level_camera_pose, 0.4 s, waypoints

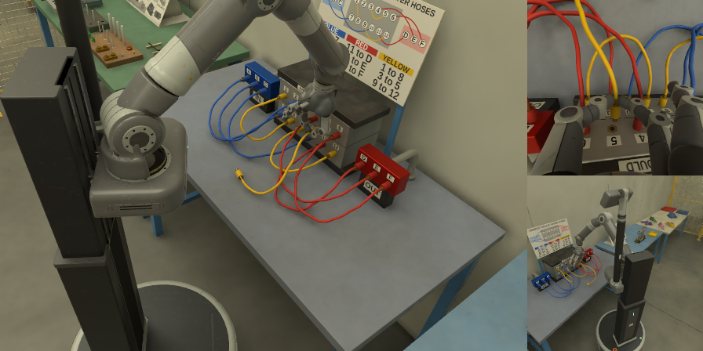R 197 864 1180, -6 99 13, -60 -14 79, 4, tips 0 -13 175, 30 96 176, 0 13 176, -30 95 176. Base. Camera 1026, 3 67 74, 100 -5 0
R549716545494599513440486579004t500500500i500500500m500500500r500500500 B500500500

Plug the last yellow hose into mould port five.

R550716545495599513441487580000t500526486m500462478 B500500501
